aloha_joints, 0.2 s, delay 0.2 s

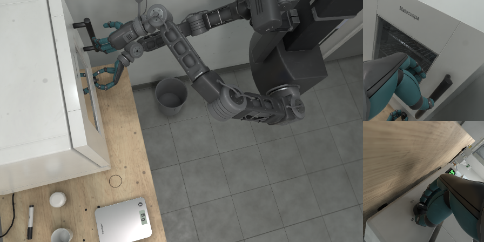R joints 42 12 -32 66 71 -27 -148, 788 -63 971, 99 10 0, -10 94 -34, 31, tips 15 24 124, 21 69 126, 4 71 125, -12 70 122. L joints 119 4 -98 67 58 -73 145, 710 -78 1325, 69 -50 -53, -59 -81 0, 52, tips 15 -13 124, 21 -80 125, 4 -81 125, -12 -81 121. Torso joints 340. Base. Camera 608 504 2235, -14 -25 -96, -98 15 10
[2.078, 0.062, -1.717, 1.177, 1.004, -1.282, 2.529, 0.54, 0.015, -0.013, 0.124, 0.021, -0.080, 0.125, 0.004, -0.081, 0.125, -0.012, -0.081, 0.121, 0.736, 0.210, -0.558, 1.154, 1.243, -0.476, -2.590, 0.32, 0.015, 0.024, 0.124, 0.021, 0.069, 0.126, 0.004, 0.071, 0.125, -0.012, 0.070, 0.122, 0.340, 0.000, 0.000, 0.000]

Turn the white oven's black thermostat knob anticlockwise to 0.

[2.078, 0.063, -1.717, 1.178, 1.004, -1.282, 2.530, 0.54, 0.015, -0.013, 0.125, 0.021, -0.080, 0.125, 0.004, -0.081, 0.125, -0.012, -0.081, 0.121, 0.735, 0.211, -0.558, 1.155, 1.242, -0.476, -2.589, 0.13, 0.017, 0.042, 0.119, 0.021, 0.060, 0.123, 0.004, 0.068, 0.123, -0.012, 0.067, 0.122, 0.340, 0.000, 0.000, 0.000]
